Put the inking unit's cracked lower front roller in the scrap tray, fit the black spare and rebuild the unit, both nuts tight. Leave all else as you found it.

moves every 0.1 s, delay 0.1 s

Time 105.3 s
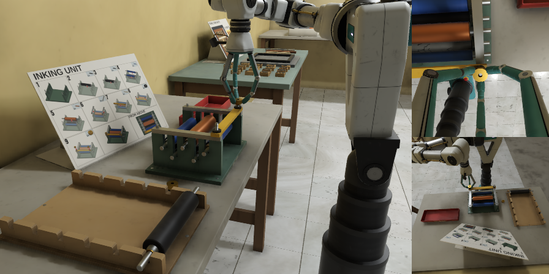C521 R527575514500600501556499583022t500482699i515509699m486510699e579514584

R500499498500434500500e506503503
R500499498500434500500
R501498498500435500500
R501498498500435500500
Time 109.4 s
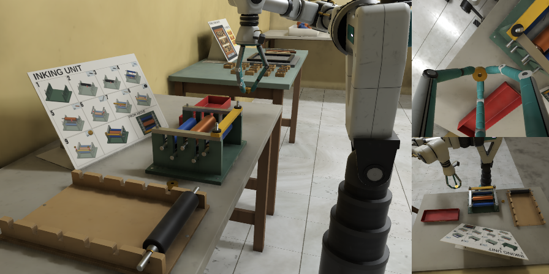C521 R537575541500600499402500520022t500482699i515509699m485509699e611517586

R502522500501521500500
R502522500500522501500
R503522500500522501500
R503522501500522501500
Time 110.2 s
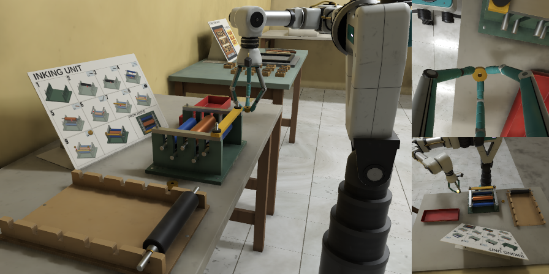C521 R538593542500600500426500567022t500482699i515509699m485509699e614519586

R500536499500509501500
R500535498500506501500i478484490m521482490
R500531498500504501500
R500521499500503500500
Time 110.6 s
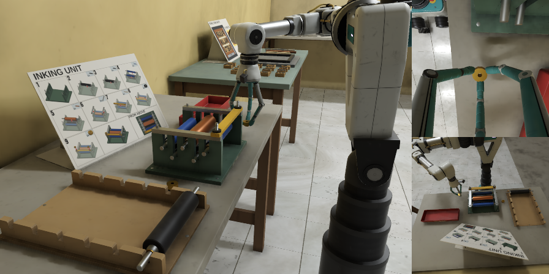C521 R537607543499600500433499575022t500481699i515508699m485508699e614521586

R500513500
hold
R501501499
hold
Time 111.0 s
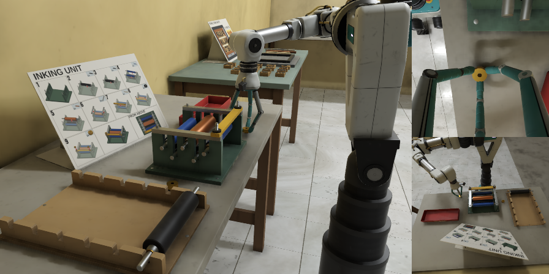C521 R537609543499600500434500575022t500481699i515508699m485508699e613522586

hold
R500501498
R500502497
R501503498
R501503498
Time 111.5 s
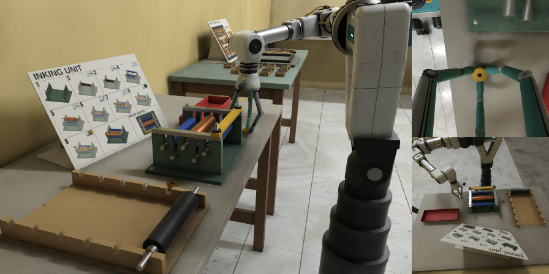C521 R537610543499600500434500575022t500481699i515508699m485508699e613522586

R501503499
R500502499
hold
Ri479484490m522484489
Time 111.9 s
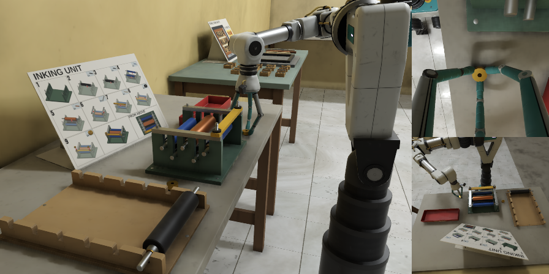C521 R537612543499600500434500575022t500481699i514508699m485508699e613522586

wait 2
Rt500510497i489492496m511492496
Rt500501500i499500500m500500501
Rt500499500i501501500m499500500
R501500498t500499500i501501500m499500500
Rt500498500i501501500m498500500
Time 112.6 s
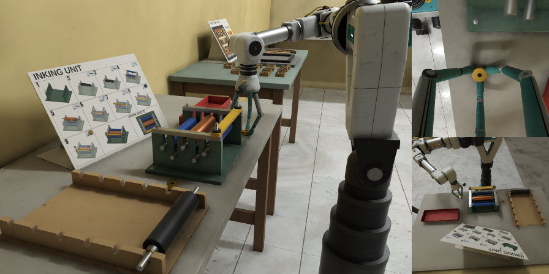C521 R537611543499600500434500575026t500479699i516510700m483509700e613522586

Rt500498500i502501500m498501500
Rt500492500i508504500m492505500
Rt500494500
Ri505503500m495503500
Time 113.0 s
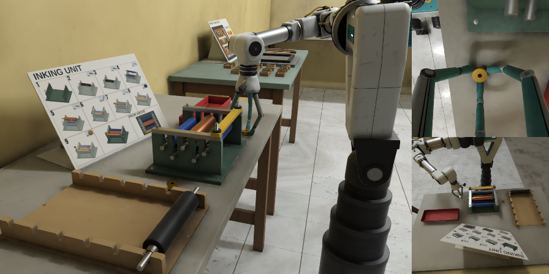C521 R537612542499600500434500575038t500474699i521512700m478512700e613523586

hold
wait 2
R501492499
R501485498
R500474498
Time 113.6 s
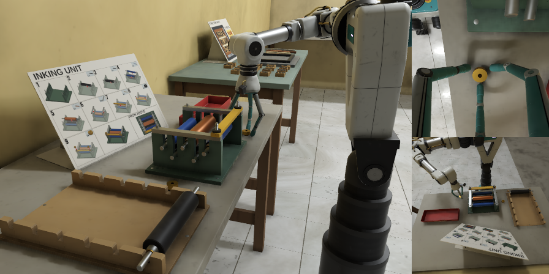C521 R538611542499600500434500575043t500472699i524514700m475514700e613522586

R499466498
R498457498
R499451498
R501446498
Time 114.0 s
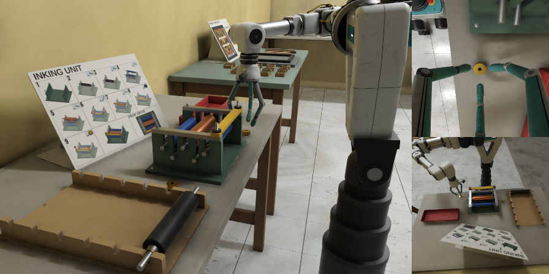C521 R537598542499600500434499575043t500472699i524514700m475514700e614520586

R504443497
R503442495
R500444492
R495454483
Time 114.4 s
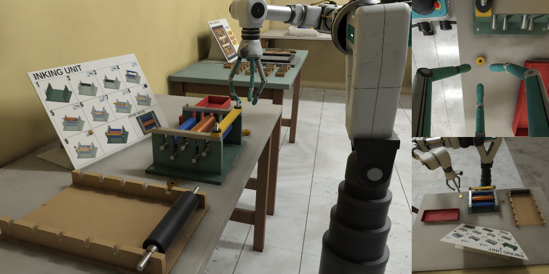C521 R538578541499600500434499575043t500472699i524514700m475514700e612518586

R491467473
R487481462e459489501
R483492453
R482498450
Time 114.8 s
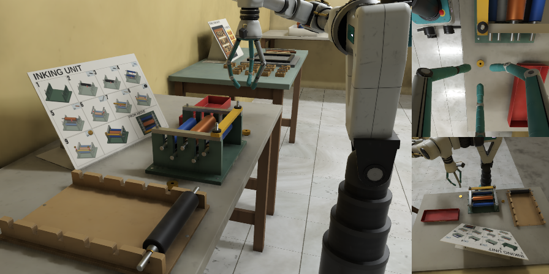C521 R533567529499600500434499575043t500472699i524514700m475514700e596515587

R483503450
R488512461
R493520474
R498526487
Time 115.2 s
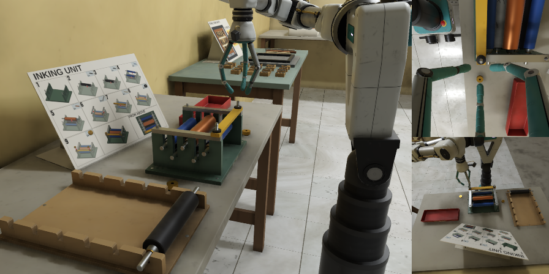C521 R528570516500600501434499575043t500472699i524514700m475514700e579515584

R499525495e505507502
R500520498
R500512499
R500505499
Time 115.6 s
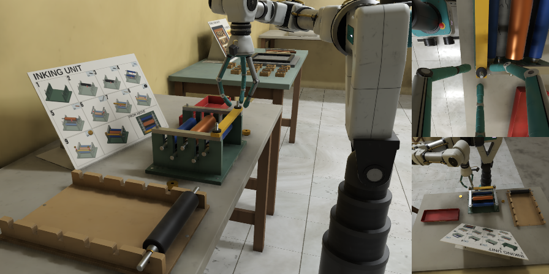C521 R527578514500600500434500575043t500472699i524514700m475514700e579517584

hold
hold
hold
R500500499
R500500500
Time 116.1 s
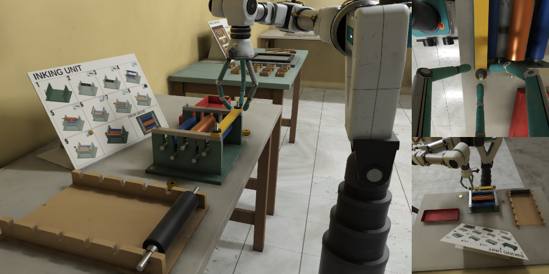C521 R527580514499600500434500575043t500472699i524514700m475514700e579518584

R500500500
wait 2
Rt500502500i497498500m503499500
Rt500504500i496497500m505497500
Rt500504500i496497500m505497500
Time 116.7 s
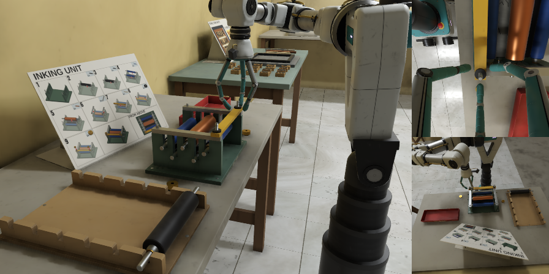C521 R527580514499600500434500575040t500473699i523513700m477513700e579518584

Rt500504500i496497500m505497500
Rt500504500i495498500m505497500
Rt500504500i495498500m505497500
Rt500504500i495498500m505497500
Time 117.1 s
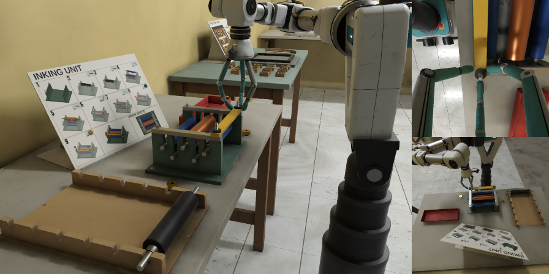C521 R527580514499600500434500575028t500479699i517510700m483510700e579518584

Rt500504501i500499500m501500500
Rt500504500
Rt500501500i497498499m504498499
Rt500504498i491495497m510494497
Rt500505498i488493496m512493496
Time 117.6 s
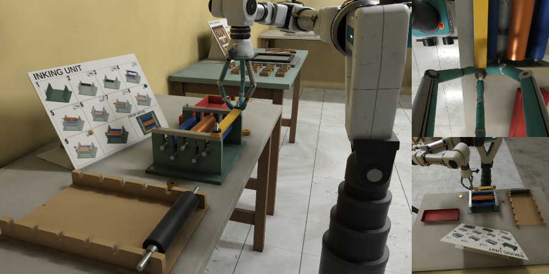C521 R527580514499600500434500575022t500482699i515509699m484509700e579518584

Rt500506498i491495497
Rt500505498i491494497
Rt500506498i490493496m510495497
Rt500507498i489491496m511494496
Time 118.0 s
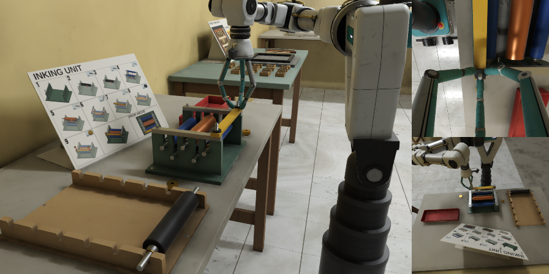C521 R527579515499600500434499575018t500484698i513509699m487507699e579518584

Rt500508498i487490495m513493496
hold
hold
R501499498
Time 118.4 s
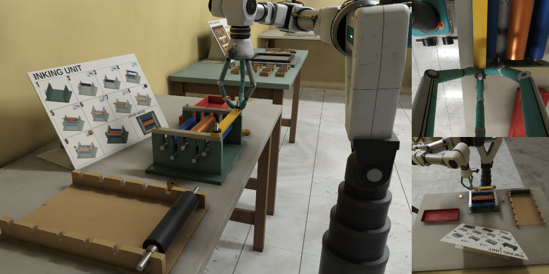C521 R527579515499600500434499575017t500484698i512508699m488507699e579518584

R502498497
R501496498
R501494498
R501492498i488488494
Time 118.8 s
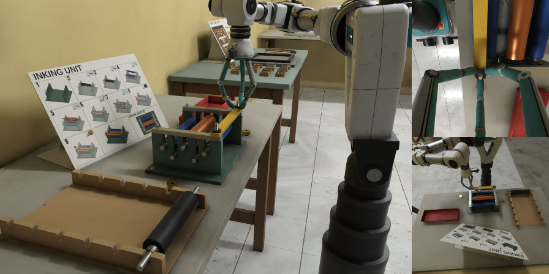C521 R527579515499600500434500575017t500485698i512509699m488507699e579517584

R501492498
Rt500507498i490491496m509494497
Rt500508497i488491495m510493496
Rt500506498i492493496m506495497
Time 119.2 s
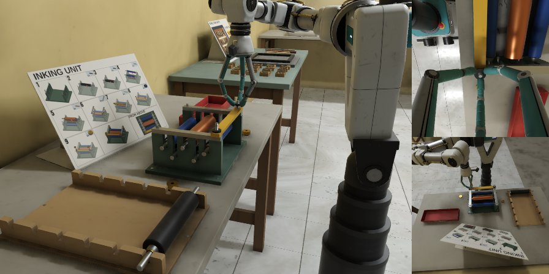C521 R527577514499600500434500575016t500484699i513507699m489507699e579517584

hold
Ri492493497
R501498498
R500495499
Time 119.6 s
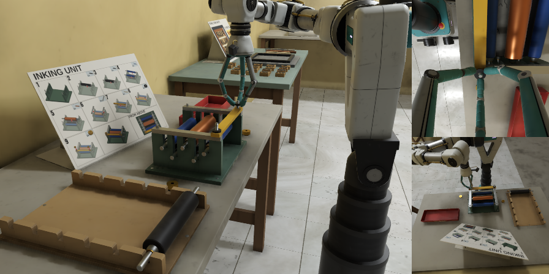C521 R527577514499600500434500575017t500484698i513507699m489507699e579517584

R500492499
R500490499m505494498
R500489499
R500488499
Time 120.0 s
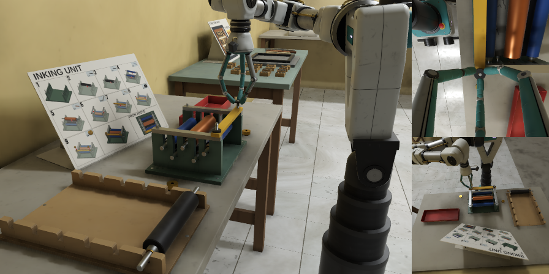C521 R527574515499600500434500575017t500484699i512507699m488506699e578516584

R501486499
R503489505
R506492512
R510496521
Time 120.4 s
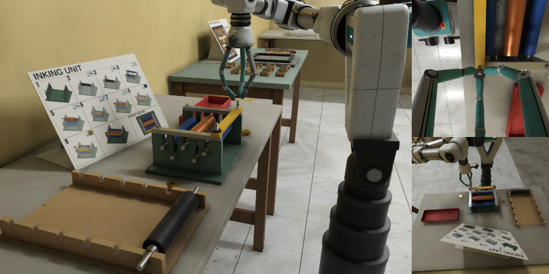C521 R527571516499600500434500575017t500483699i512507699m488506699e581515585

R513497528
R515498534
R516498538
R516499539
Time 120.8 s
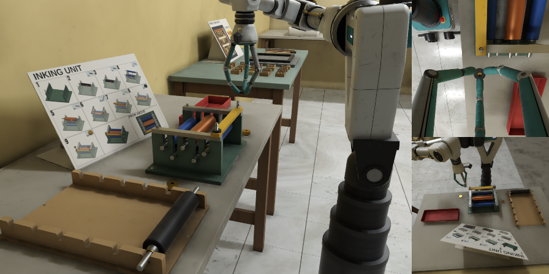C521 R532570528499600500434500575017t500483699i512507699m488506699e596516587

R514502537
R511511529i492492496m505496498
R507522519
R505534510
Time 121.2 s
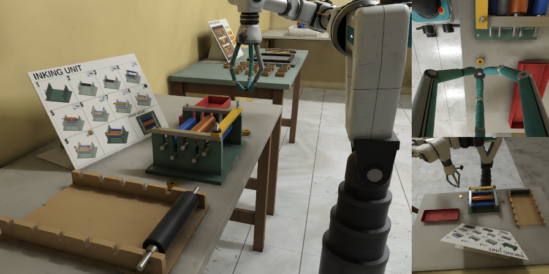C521 R537576541499600500434500575017t500483699i512507698m487506699e610518586

R504541505
R503544503
R503544501
R502543500
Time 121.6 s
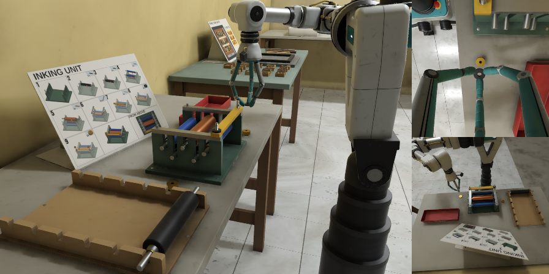C521 R538592542500600500434500575017t500483699i512507698m487506699e614520586

R502541500t500508498
R502535500
R501527500
R500518499
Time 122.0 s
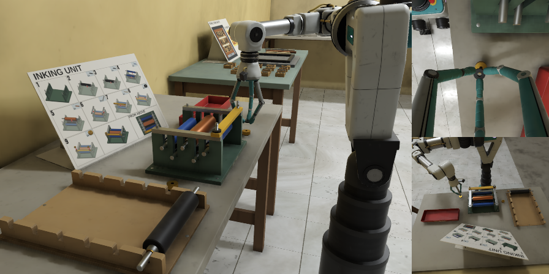C521 R538603542500600500434500575017t500483699i512506698m487506699e614521586

R499510499
R500504499
hold
hold
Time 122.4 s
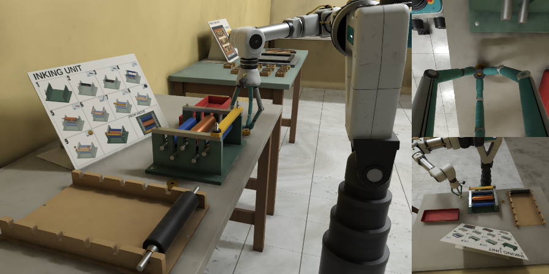C521 R538606542499600500434500575017t500483699i512506698m487506699e614522586

hold
R499501498
R498503498
R498505499i493493497m504496499
R499504499
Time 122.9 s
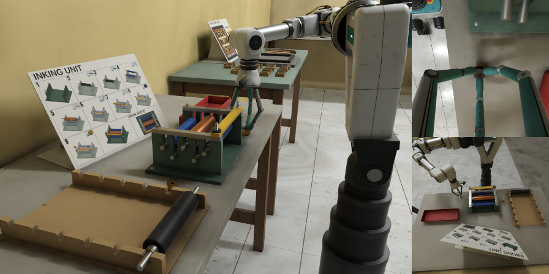C521 R537608542499600500434500575017t500483699i512507698m487506699e613522586

R501503499
R501502499
R501502499i493492497m506496498
Rt501510497i491491496m507495497
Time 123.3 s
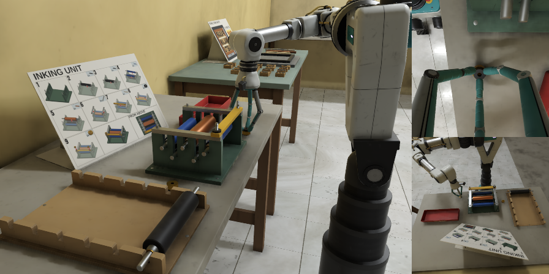C521 R537609543499600500434499575017t500483699i512507698m487506699e613522586

Rt501511497i490490496m509494497
Rt501511496i489490495
R501501498
Rt501510497
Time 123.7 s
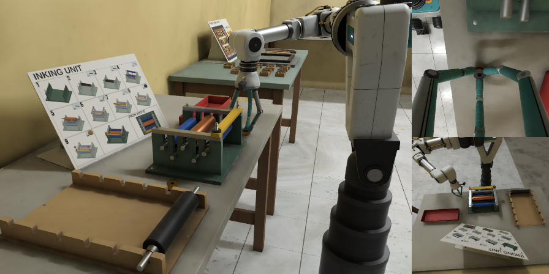C521 R537609543499600500434499575016t500484698i512506698m487505699e613522586

hold
Rt500507498i492492496m507496498
R501500498t500503499i497497499m502499499
Rt500499500i501500500m499500500
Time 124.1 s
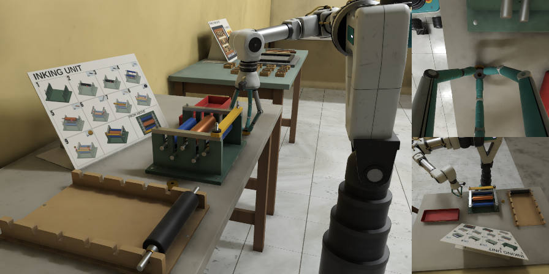C521 R537609543499600500434499575017t500483698i512506699m487506699e613522586

Rt500499500i501501500m499501500
Rt500499500i502501500m498501501
Rt500498500i502501500m497501501
R501499498t500494500i507504500m493504501
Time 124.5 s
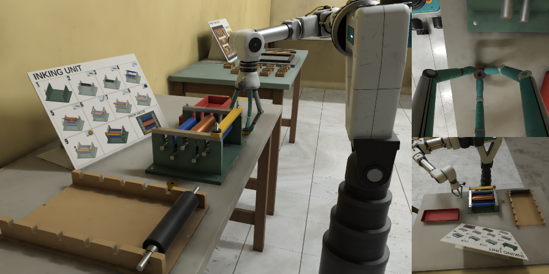C521 R537609543499600500434499575022t500480699i515508699m485507699e613522586

Rt500491500i508504500m489507500
Rt500494501i506504501m490507501
Rt500499501i503502501m496503501
Rm501501500
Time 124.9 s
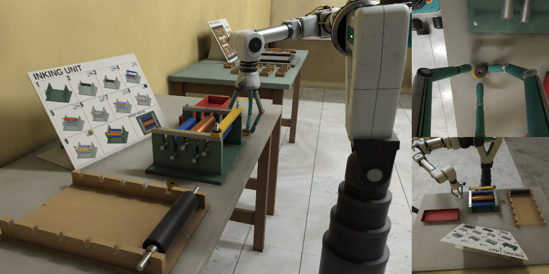C521 R537609542499600500434500575041t500474700i522513700m475514700e613522586

Rt500501500
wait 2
R501492498t500498500i502501500m499500500
R501485498
R502475499t500498500
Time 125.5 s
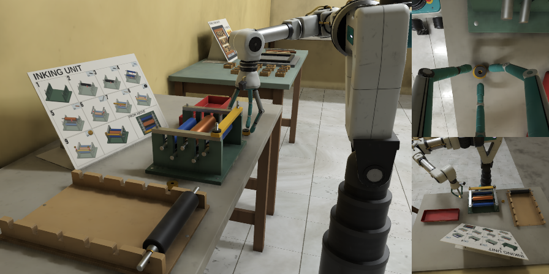C521 R537607542499600500434500575041t500473700i524513700m477513699e613522586

R502468500
R502459500
R502451499
R501444496500502500500e501490500
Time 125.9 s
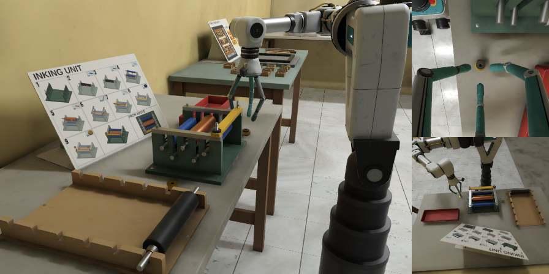C521 R538593543499600500434499575043t500472700i524514700m476513699e615520586

R500441493500504500500e495490500
R498439491500506500500e488490501
R497441488500508499500e482492503
R494452479500511499500e471492502
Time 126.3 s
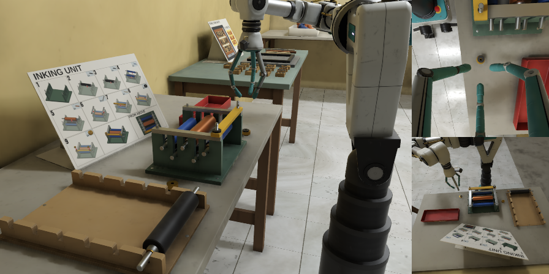C521 R537570539499600500441499581043t500472700i524514700m476513699e611516586

R490467467500514499500e461493502
R485484456500517500500e451493499
R482494448500519500500
R481499443500520500500
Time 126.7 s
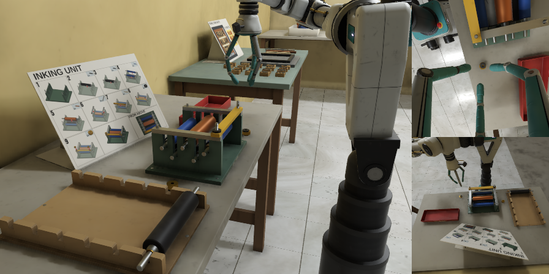C521 R531564524499600500459499591043t500472700i524514700m476513699e593514586

R481500441500520500500
R480501441500520500500
R479501443500520500500e438492479
R480500443499520500500e441490474
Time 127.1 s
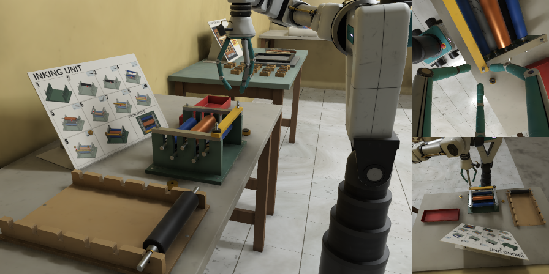C521 R524564506500600501480499598043t500472700i524514700m476513699e566511580

R481499442499520501500
R482500441499520501500
R482501442500520501500
R482500443500519500500
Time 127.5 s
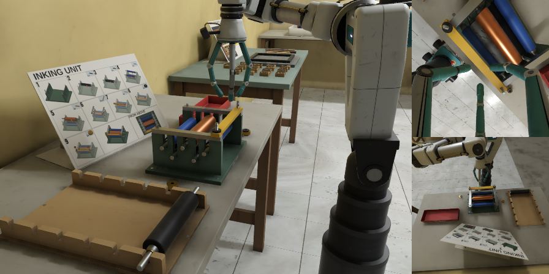C521 R517565485500600501505499600043t500472700i524514700m476513699e544507567

R481500445500519500500
R482503448499519501500e463492460
R485508453499517501500
R491518468499511501500
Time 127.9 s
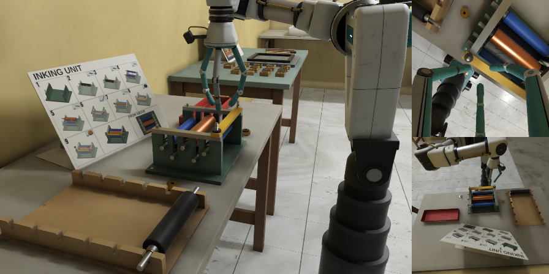C521 R510566467500600501528499596043t500472700i524514700m476513699e528504552

R496528484
R499531496
R501527500
R501519499
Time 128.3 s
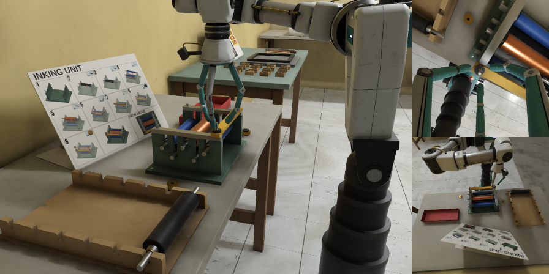C521 R509576463500600501532499595043t500472700i524514700m476513699e525509549

R501512498
R501506498
hold
hold
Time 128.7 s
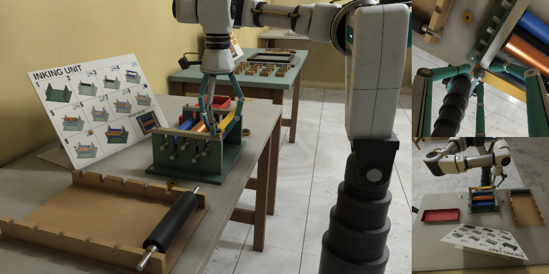C521 R509580463499600501532500595043t500472700i524514700m476513699e525511549

hold
Rt500505500i495497500m504498500
R500499498
Rt500505500i495497500
Rt500505500i495497500m504498500
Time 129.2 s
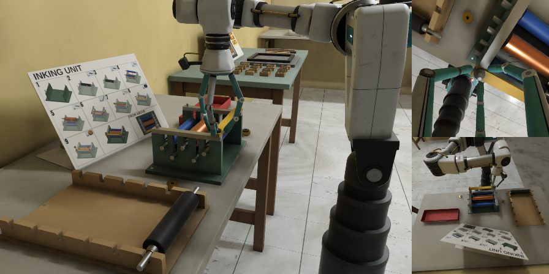C521 R509580463499600501532500595033t500477700i519511700m480512699e525511549

R501499498t500505500i495497500m504498500
Rt500505500i495497500
Rt500500499i495497500m504498501
Rt500502499i498499499m501499500
Rt500506498i493496497m506497498
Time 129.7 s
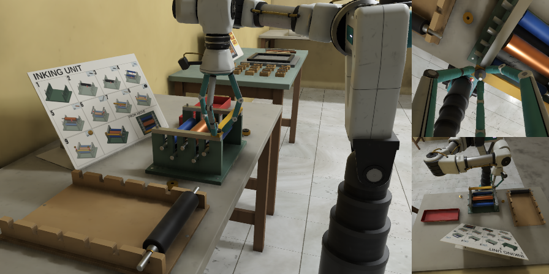C521 R509580462499600501532500595025t500480699i515508700m483510700e525511549

Rt500508498i490495496m508495496
hold
Rt500506499i490495497m508496498
Rt500506498i489494496m509496497
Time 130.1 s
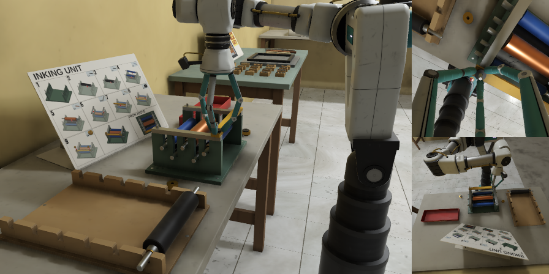C521 R509580462499600501532500595019t500484698i514507699m485508698e525511549

Rt500507498i487494496m511495497
Rt500508498i486493495m512494496
hold
hold
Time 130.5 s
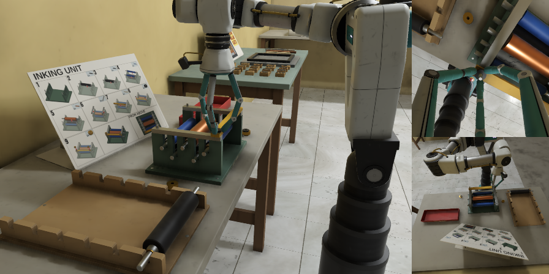C521 R509580462499600501532500595019t500485698i514507699m485508699e525511549

hold
hold
Ri485494495m513495496
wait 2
R501499499
R501497499
R501495499
R502493499
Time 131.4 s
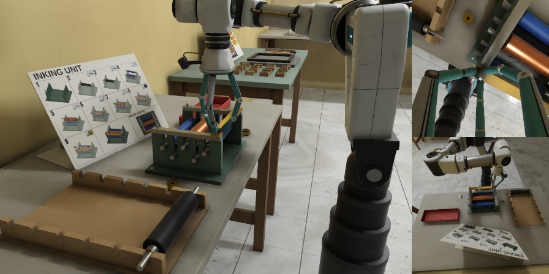C521 R509579462499600500532500595018t500485698i513507699m485508699e525511549

R502492499
R502492498m514496496
R501494498
Ri484495494m514496495
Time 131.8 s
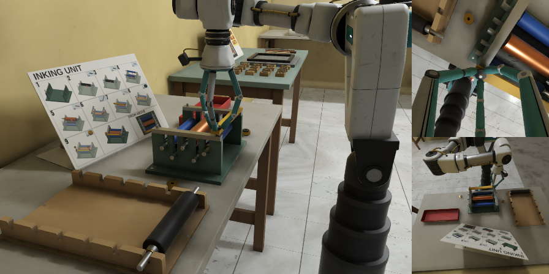C521 R509577462499600500532500595018t500486698i514507699m486509699e525510549

hold
R501498499
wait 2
R501501499
R501504499
R501507498i486493495m512493496
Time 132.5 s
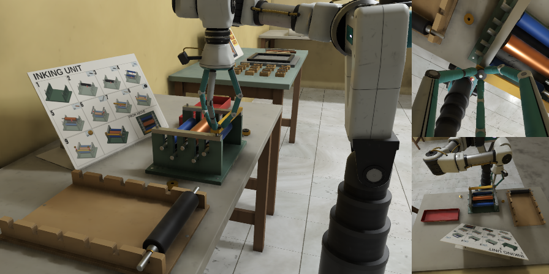C521 R509577462499600500532500595018t500486698i514507699m485509699e525510549

R501507498
R501505498
hold
hold
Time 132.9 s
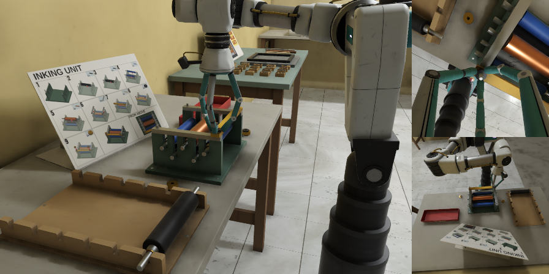C521 R509579462499600501532500595018t500486698i514507699m485508699e525511549

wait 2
Rt500504499i493497498m506497498
Rt500501500i499500500m500500501
Rt500499500i501500500m499500500
Rt500498500i502501500m498501500
